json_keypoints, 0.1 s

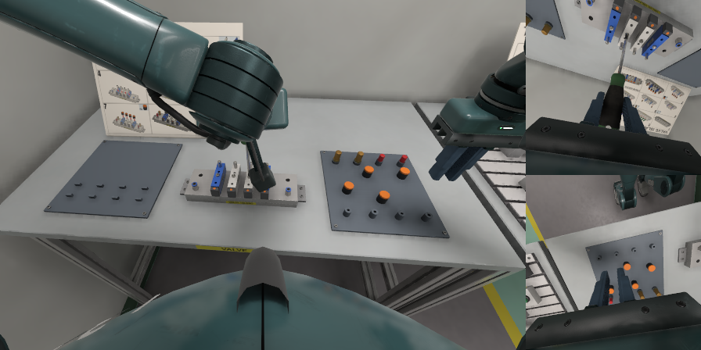R 363 -305 151, 0 1 -100, 6 100 1, 15. L 436 30 205, 77 4 -63, -7 100 -3, 32. Base. Head 0 48. Camera 108 0 427, 67 0 -74, 0 -100 0
{"right": {"points": [363.4, -306.1, 271.4, 361.8, -323.1, 151.3, 364.1, -287.8, 151.5]}, "left": {"points": [342.9, 25.1, 280.7, 433.9, 55.7, 204.2, 437.6, 3.6, 205.5]}, "base": [0.0, 0.0, 0.000], "head": [0.000, 0.838]}

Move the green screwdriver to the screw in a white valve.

{"right": {"points": [363.9, -306.0, 271.4, 362.2, -323.0, 151.3, 364.5, -287.8, 151.5]}, "left": {"points": [344.0, 37.7, 277.8, 437.9, 49.0, 201.5, 435.3, 11.0, 202.2]}, "base": [0.0, 0.2, 0.000]}
